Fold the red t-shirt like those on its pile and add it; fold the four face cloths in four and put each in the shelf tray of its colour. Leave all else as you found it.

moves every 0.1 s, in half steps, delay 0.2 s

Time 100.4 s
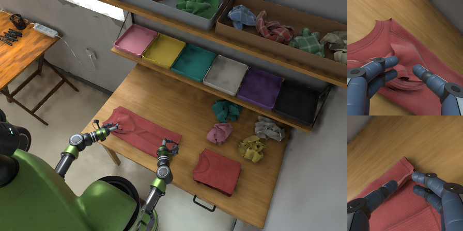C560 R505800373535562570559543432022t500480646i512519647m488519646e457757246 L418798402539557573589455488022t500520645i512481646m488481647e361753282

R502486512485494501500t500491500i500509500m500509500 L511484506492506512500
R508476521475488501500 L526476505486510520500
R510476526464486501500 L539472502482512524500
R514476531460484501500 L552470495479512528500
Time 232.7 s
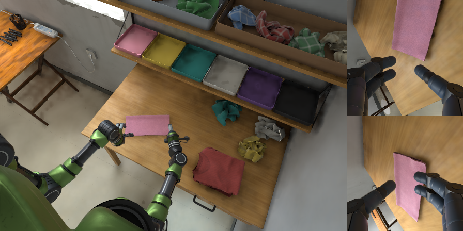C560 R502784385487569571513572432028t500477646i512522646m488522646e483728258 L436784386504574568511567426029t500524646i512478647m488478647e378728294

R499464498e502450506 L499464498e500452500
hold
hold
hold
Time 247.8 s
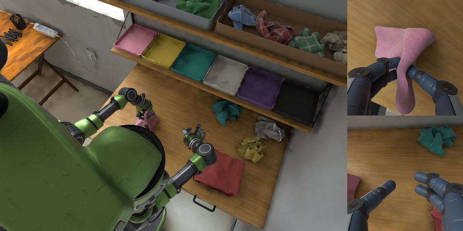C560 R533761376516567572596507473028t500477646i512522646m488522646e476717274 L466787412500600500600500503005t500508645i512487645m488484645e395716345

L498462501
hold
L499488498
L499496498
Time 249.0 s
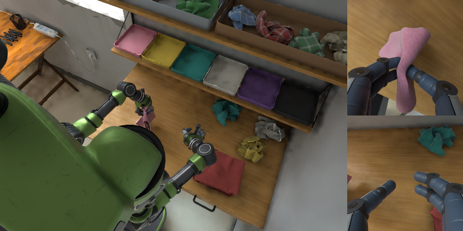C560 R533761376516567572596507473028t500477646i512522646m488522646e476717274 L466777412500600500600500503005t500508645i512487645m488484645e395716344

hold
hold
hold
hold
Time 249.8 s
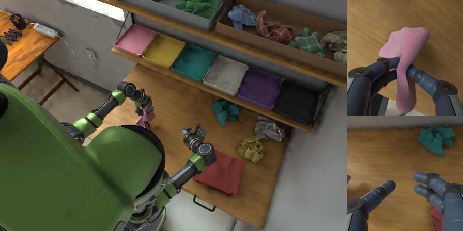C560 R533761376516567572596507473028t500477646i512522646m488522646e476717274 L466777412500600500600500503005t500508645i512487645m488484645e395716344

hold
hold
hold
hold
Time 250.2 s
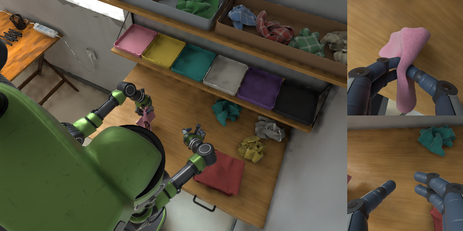C560 R533761376516567572596507473028t500477646i512522646m488522646e476717274 L466778412500600500600500503005t500508645i512487645m488484645e395716344

hold
hold
hold
hold
hold
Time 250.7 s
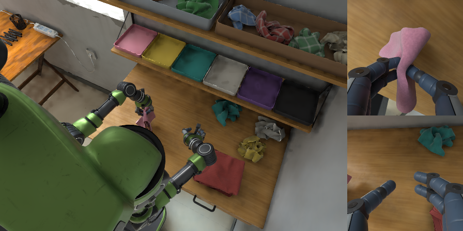C560 R533761376516567572596507473028t500477646i512522646m488522646e476717274 L466778412500600500600500503005t500508645i512487645m488484645e395716344

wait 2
L497498499502502499500
L497494499504506500500
L496488500507510502500
L492478501512516504500
L488472502517522506500
L485468506522526507500
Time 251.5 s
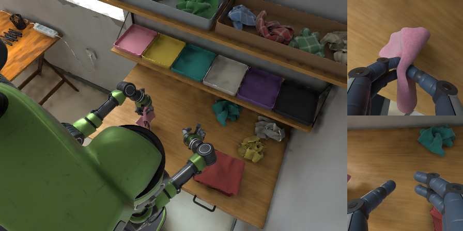C560 R533761376516567572596507473028t500477646i512522646m488522646e476717274 L466776413500600503600500499005t500508645i512487645m488484645e395717344

L486466508523528508500
L484464508523528508500
L485464510523528508500
L485464510522528507500
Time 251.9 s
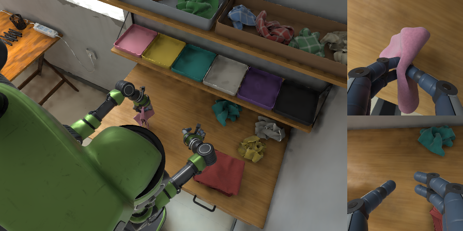C560 R533761376516567572596507473028t500477646i512522646m488522646e476717274 L463771414497599515599506484005t500508645i512487645m488485645e393717342

L483464511522528507500
L483462511522528507500
L483462511522528507500
L481460512522526507500
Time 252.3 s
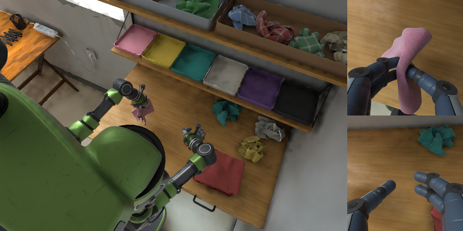C560 R533761376516567572596507473028t500477646i512522646m488522646e476717274 L461765416496596528594513470005t500508644i512486646m488485645e392717340

L481460512522526507500
L481460512523526508500
L480460514523528508500
L480458514523528508500
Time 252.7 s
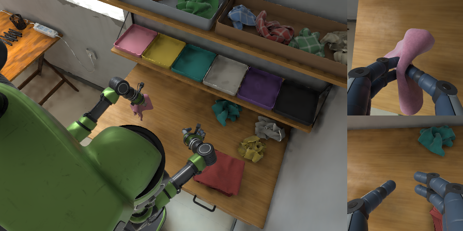C560 R533761376516567572596507473028t500477646i512522646m488522646e476717274 L458759419498591541588521457005t500507644i512486646m488485645e390718338

L478458515523528508500
L478458515523528508500
L478456515521526511500
L478456515520526514500
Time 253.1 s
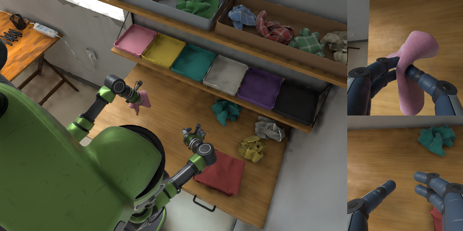C560 R533761376516567572596507473028t500477646i512522646m488522646e476717274 L455752422502585553579531447005t500507644i512486646m488485645e388718336

L479454517521526515500
L477454518521526515500
L476452520521526515500
L474452521520526514500
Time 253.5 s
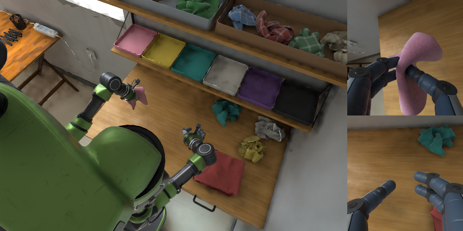C560 R533761376516567572596507473028t500477646i512522646m488522646e476717274 L451744425505578562567544440005t500507644i512486646m488485645e387718335

L474450523520526514500
L474448523520526514500
L475448525521526515500
L473448525521526515500
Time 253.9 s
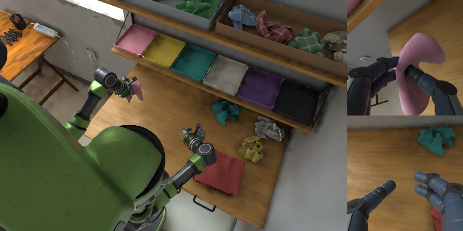C560 R533761376516567572596507473028t500477646i512522646m488522646e476717274 L447736429509571570554556437004t500507644i512486646m488485645e387718335

L474448527521526515500
L474448527521524515500
L474446527521524515500
L472446528521526515500
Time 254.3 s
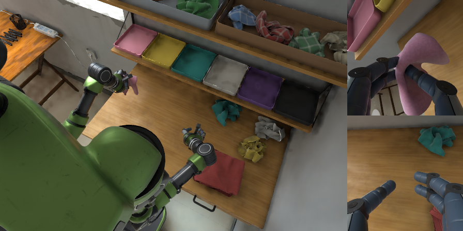C560 R533761376516567572596507473028t500477646i512522646m488522646e476717274 L443727434515563577538568437004t500507644i512486646m488485645e388718336

L473446530520526514500
L474446533520526514500
L476446537521526515500
L480446542521526515500
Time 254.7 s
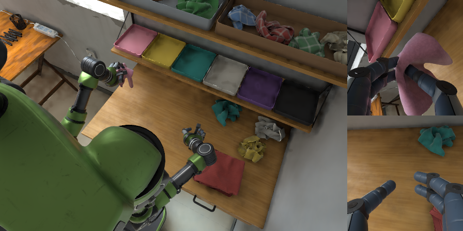C560 R533761376516567572596507473028t500477646i512522646m488522646e476717274 L439718439522555581523578441004t500507644i512486646m488485645e389718338

L483446545521524515500
L488444552519524516500
L489446556519522516500
L493446559519522516500
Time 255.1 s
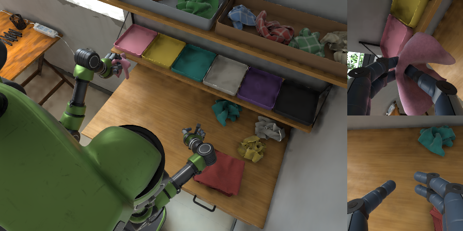C560 R533761376516567572596507473028t500477646i512522646m488522646e476717274 L436709447530547583508586449004t500506644i512486646m488485645e390717344

L494448558518522514500
L494448558518522514500
L494450556516520513500
L495456549515518511500
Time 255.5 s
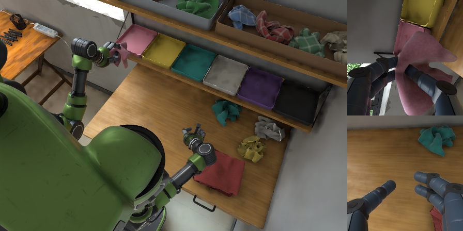C560 R533761376516567572596507473028t500477646i512522646m488522646e476717274 L435699457537541583493591458004t500506644i512486646m488485645e393715354

L497466537512514508500
L497480520
hold
hold
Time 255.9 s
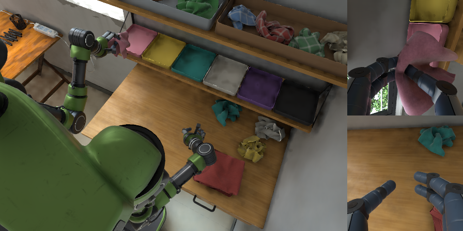C560 R533761376516567572596506473028t500477646i512522646m488522646e476717274 L435693466543537582484593466004t500506644i512486646m488485645e394712363

hold
hold
hold
hold
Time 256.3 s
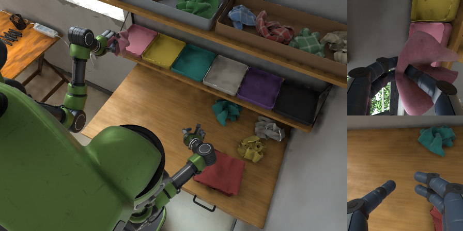C560 R533761376516567572596506473028t500477646i512522646m488522646e476717274 L434692466543537582483593467004t500506644i512486646m488485645e395712364

L499498498
hold
hold
hold
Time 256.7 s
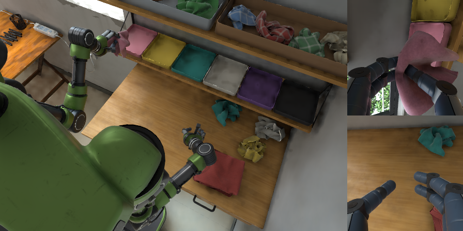C560 R533761376516567572596506473028t500477646i512522646m488522646e476717274 L434692466543537582483593467004t500506644i512486646m488485645e395712364

hold
hold
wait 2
B500492500
B500478500
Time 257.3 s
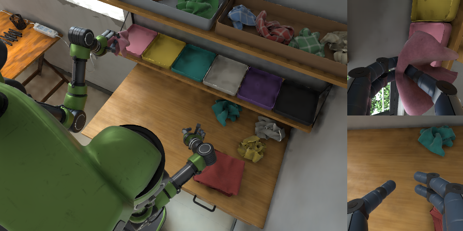C560 R533761376516567572596506473028t500477646i512522646m488522646e476717274 L434692466543537582483593467004t500506644i512486646m488485645e395712364

B500463500
L515494490 B500457500
B500459500
B500470500
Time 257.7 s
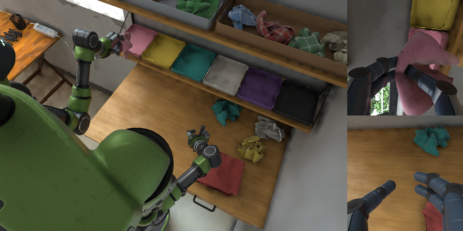C560 R541760372517567572596506473028t500477646i512522646m488522646e483717271 L442692462543537582484593467004t500506644i512486646m488485645e402712360

hold
hold
hold
hold
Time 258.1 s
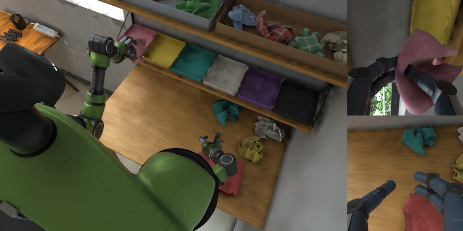C560 R553761365516567573596508473028t500477646i512522646m488522646e494717264 L456691455543537583482593468004t500506644i512486646m488485645e413712354

hold
L519494488501502502500
L513494491
hold
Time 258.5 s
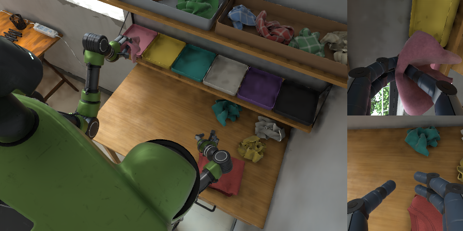C560 R549761367516567572596506473028t500477646i512522646m488522646e493717265 L451692458543537582484593467004t500506644i512486646m488485645e412712355

hold
hold
hold
hold
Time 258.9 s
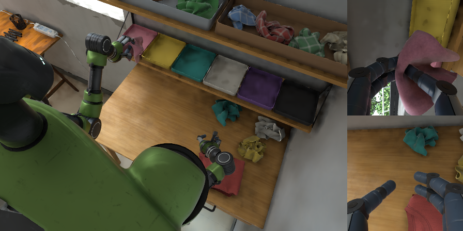C560 R551761366516567572596507473028t500477646i512522646m488522646e493717265 L453692457543537582483593467004t500506644i512486646m488485645e413711355

hold
hold
L500502494497496497500
L495508493493492492500
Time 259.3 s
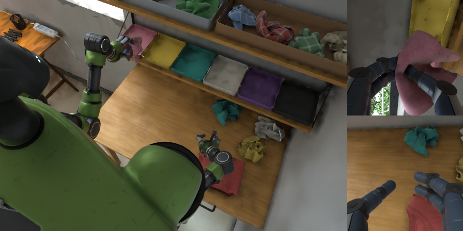C560 R551761367516567572596506473028t500477646i512522646m488522646e493717265 L452692457543537582483593467004t500506644i512486646m488485645e412711355

L492516490485486484500
L491522487481482479500
L492524484478480476500
L492524484476480477500
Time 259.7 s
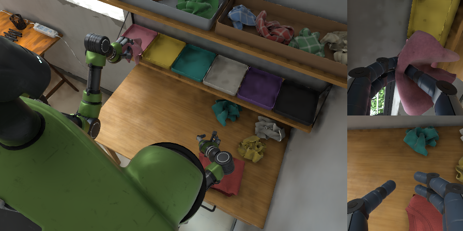C560 R551761367516567572596506473028t500477646i512522646m488522646e493717265 L452694456541539582490592461004t500506644i512486646m488485645e412712354

L492524484476480477500
L491522487476480477500
L491522487475478475500
L491520487475478475500
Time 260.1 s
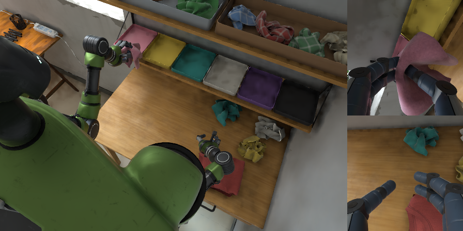C560 R551761366516567572596507473028t500477646i512522646m488522646e493717265 L450698454537545581508586449004t500506644i512486646m488484645e411712353

L491518487475478475500
L491516488475478475500
L493514488477478474500
L494514490477478474500
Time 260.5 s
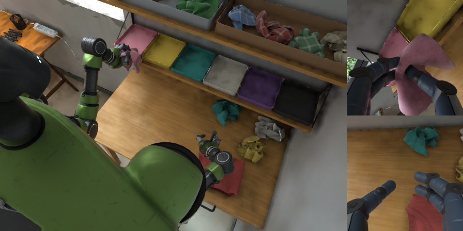C560 R551761367516567572596506473028t500477646i512522646m488522646e493717265 L449702452533552579527575440004t500506644i512487646m488484645e410713352

L494512490477478474500
L495510491475478475500
L495508491476478477500
L497504493477476479500
